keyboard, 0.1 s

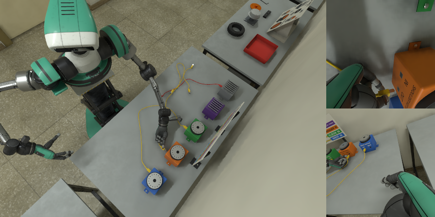R -444 1017 252, 51 57 65, 61 29 -74, 96, tips 15 -12 123, 21 106 124, 4 106 125, -13 107 122, -28 104 102. L 99 1164 283, -9 5 -99, -1 -100 -5, 1, tips 16 -36 124, 16 -58 126, 6 -45 64, -10 -42 57, -22 -42 51. Base. Camera 1207, 8 90 43, 100 -9 0

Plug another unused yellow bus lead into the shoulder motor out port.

L> d1 s2 i1 q1 j2 x1 thumb 1 -1 -1 index 1 1 -1
